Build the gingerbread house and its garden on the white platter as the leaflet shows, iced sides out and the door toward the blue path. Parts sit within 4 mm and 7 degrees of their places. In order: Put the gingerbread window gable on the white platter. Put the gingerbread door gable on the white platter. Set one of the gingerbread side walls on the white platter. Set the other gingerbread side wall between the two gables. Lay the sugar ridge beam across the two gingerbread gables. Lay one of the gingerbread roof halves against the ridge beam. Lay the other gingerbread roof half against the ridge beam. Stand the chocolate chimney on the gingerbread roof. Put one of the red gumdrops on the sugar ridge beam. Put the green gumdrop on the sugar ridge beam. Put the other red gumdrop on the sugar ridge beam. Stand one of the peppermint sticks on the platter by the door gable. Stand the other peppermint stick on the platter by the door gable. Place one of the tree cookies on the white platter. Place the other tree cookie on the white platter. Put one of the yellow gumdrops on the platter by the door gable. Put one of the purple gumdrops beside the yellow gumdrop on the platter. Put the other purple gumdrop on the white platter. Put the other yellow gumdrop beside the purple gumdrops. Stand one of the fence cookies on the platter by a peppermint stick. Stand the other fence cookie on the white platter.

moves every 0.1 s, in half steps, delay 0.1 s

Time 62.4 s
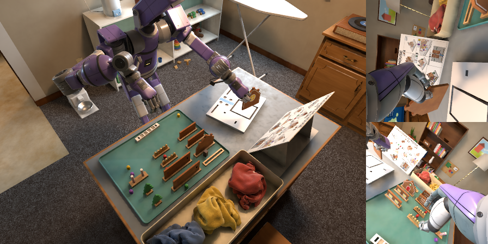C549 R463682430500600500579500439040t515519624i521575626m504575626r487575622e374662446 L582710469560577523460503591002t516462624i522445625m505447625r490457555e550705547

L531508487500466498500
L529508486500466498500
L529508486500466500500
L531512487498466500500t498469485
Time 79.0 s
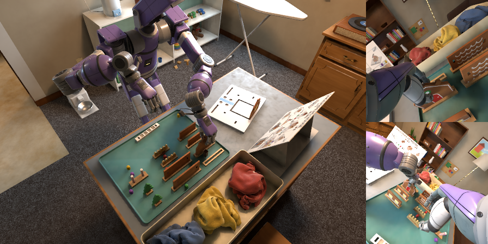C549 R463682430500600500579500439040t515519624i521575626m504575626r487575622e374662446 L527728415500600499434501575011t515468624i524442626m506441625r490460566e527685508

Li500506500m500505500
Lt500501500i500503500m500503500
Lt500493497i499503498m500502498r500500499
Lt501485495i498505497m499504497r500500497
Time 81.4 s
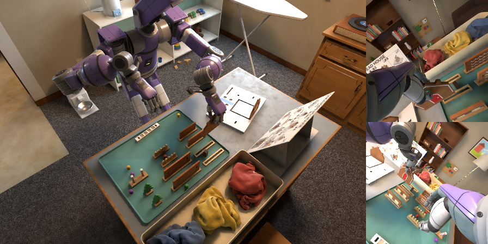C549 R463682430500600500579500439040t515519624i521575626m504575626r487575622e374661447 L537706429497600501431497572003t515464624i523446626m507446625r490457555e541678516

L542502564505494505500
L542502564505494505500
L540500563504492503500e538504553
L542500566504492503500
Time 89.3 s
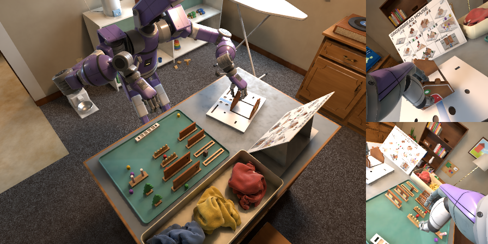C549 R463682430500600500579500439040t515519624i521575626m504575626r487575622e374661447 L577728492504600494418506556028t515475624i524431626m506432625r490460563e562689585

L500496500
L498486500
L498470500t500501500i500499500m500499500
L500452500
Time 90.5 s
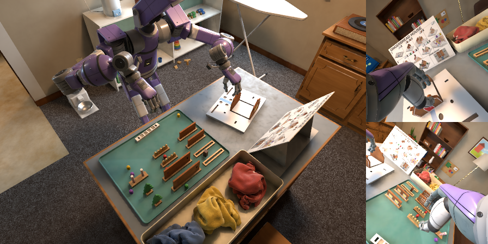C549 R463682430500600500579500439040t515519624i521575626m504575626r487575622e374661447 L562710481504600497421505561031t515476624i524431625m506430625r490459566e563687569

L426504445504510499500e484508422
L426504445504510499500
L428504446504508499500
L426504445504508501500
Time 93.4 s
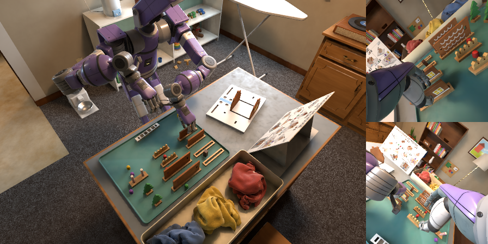C549 R463682430500600500579500439040t515519624i521575626m504575626r487575622e374661447 L504735439507600506434500576023t515471624i524432625m506434625r490459565e532692514

L500516500t500501501i500501500m500500501r500500501
L500510500t500498500i500503499m500501500
Lt501492498i499505499m500503499r500500498
Lt500501500i500501500m501500500r500500501
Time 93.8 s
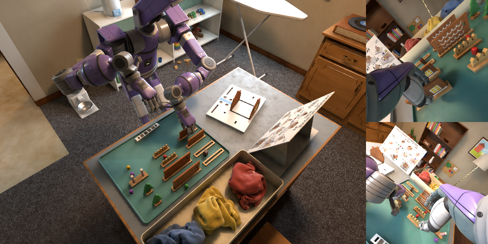C549 R463682430500600500579500439040t515519624i521575626m504575626r487575622e374661447 L504738439507600506434500576021t515470624i524434625m506435625r490460565e531694515

Lt500501501i500500501m500502501r500500501
Lt499501502i501502501m500503501
Li500504500m500505500
Lt500495500i500506500m500506500
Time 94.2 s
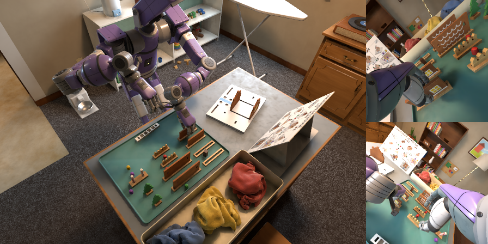C549 R463682430500600500579500439040t515519624i521575626m504575626r487575622e374661447 L504738439507600506434500576017t515469625i524436626m506438625r490460566e532694515

Lt500494500i500506500m500505500
Lt500494500i500505500m500505500
Lt500495500i500506500m500505500
Lt500500499i500506500m500501500
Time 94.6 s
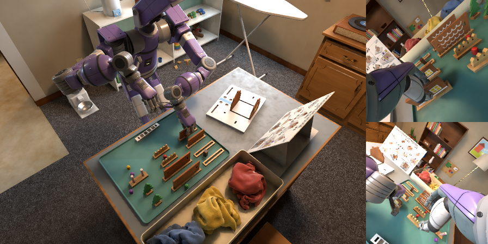C549 R463682430500600500579500439040t515519624i521575626m504575626r487575622e374661447 L504738439507600506434500576006t515464625i524443626m507443626r490460566e532694515

Lt500496499i500501499m500502499
Lt501489497i499503498m499504498r500500499
Lt501482494i498505497m499507497r500500497
Lt502480493i498508497m499509496
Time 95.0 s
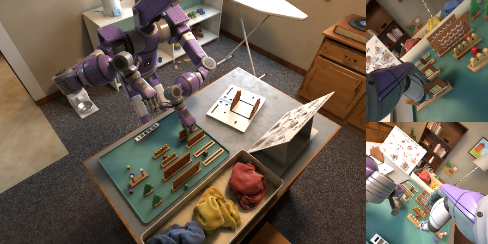C549 R463682430500600500579500439040t515519624i521575626m504575626r487575622e374661447 L505738439507600506434500576004t515463625i524444625m506444626r490460565e532694515

Li498509497r500500497
Lm500509495r500500497
L500498500
L500496502r500500497
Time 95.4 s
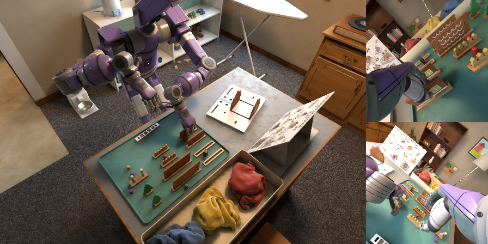C549 R463682430500600500579500439040t515519624i521575626m504575626r487575622e374661447 L504738439507600506434500576003t515462625i524444626m507444626r490460561e532694515

L500490500
L500486500r500499497
L500482500e507486495
L502482500
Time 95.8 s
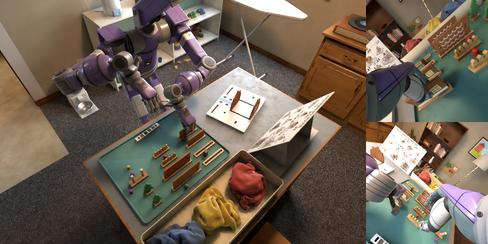C549 R463682430500600500579500439040t515519624i521575626m504575626r487575622e374661447 L504736439507600506435500576003t515462625i524444626m507444625r490459558e532693515

L504472501r500499498
L506458503
L507440505500502500500
L515428510500504500500
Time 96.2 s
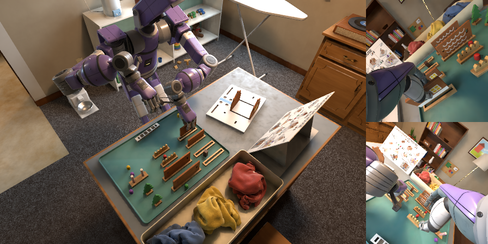C549 R463682430500600500579500439040t515519624i521575626m504575626r487575622e374662446 L505729440507600506435500576003t515462625i524444626m507444625r490458556e533690514

L528426517500508500500
L543436525502512500500e546466528
L556450531502516500500
L567462537500520500500
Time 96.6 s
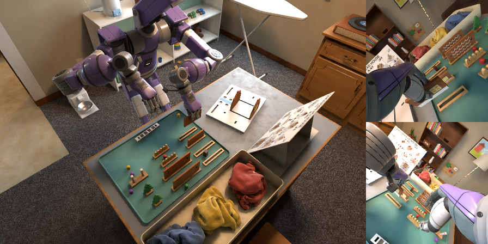C549 R463682430500600500579500439040t515519624i521575626m504575626r487575622e374662446 L512715444507600505440500580003t515462625i524444626m507444625r490458556e540683517

L571474540500522500500
L571482540502524500500
L572486540502524502500e553488575
L572486540500524502500
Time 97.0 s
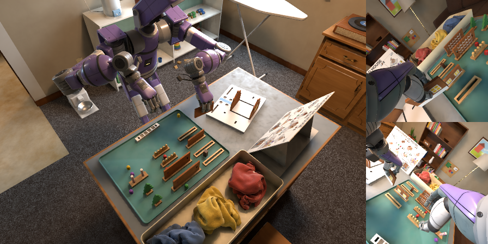C549 R463682430500600500579500439040t515519624i521575626m504575626r487575622e374662447 L527709452508600504455500589003t515462625i524444626m507444625r490458556e552681530

L571484540500524500500
L572486542500524500500
L574484540500522500500
L574484540500522500500
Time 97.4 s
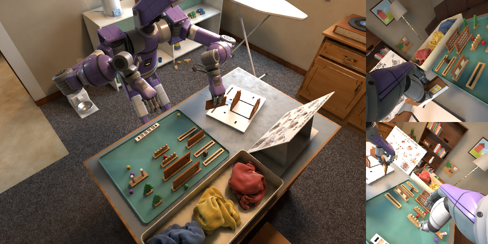C549 R463682430500600500579500439040t515519624i521575626m504575626r487575622e374661447 L542706461508600502471500596003t515462625i524444626m507444625r490458556e561679547

L576486543500524500500
L574488542500524500500
L574486542500524500500e512482563
L572486544502524500500
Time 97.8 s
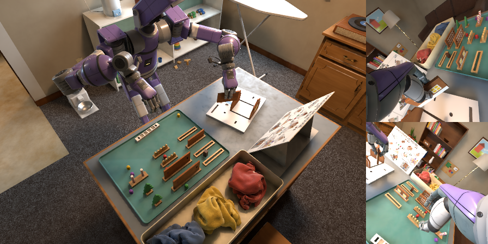C549 R463682430500600500579500439040t515519624i521575626m504575626r487575622e374661447 L556704468509600501486500599003t515462625i524444626m507444625r490458556e565677562

L572490544502524500500
L572492544502526500500
L570494544504528499500
L566496545504530499500
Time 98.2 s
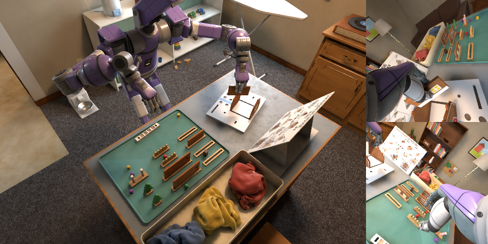C549 R463682430500600500579500439040t515519624i521575626m504575626r487575622e374661447 L574701479509600500507499600003t515462625i524444626m507444625r490458556e566674572

L561500546506530499500
L557502548507530497500
L553504545507530497500
L550506543509530495500
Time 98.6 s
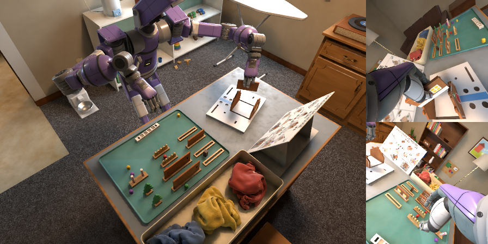C549 R463682430500600500579500439040t515519624i521575626m504575626r487575622e374661447 L587701489510599502529495596003t515462625i524444626m507444625r490458556e567673575

L548508540509530495500
L547514538509530497500
L545534536509528497500
L538552530507524497500
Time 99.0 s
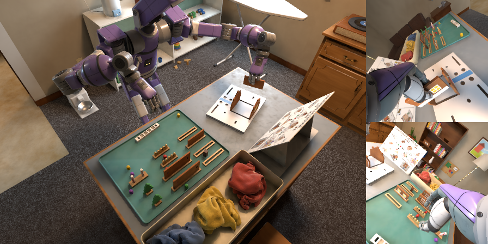C549 R463682430500600500579500439040t515519624i521575626m504575626r487575622e374661447 L597704498513599505549489587003t515462625i524444626m507444625r490458556e567673573

L521570518505516497500e498514498
L506580503
L496578497
L492572499
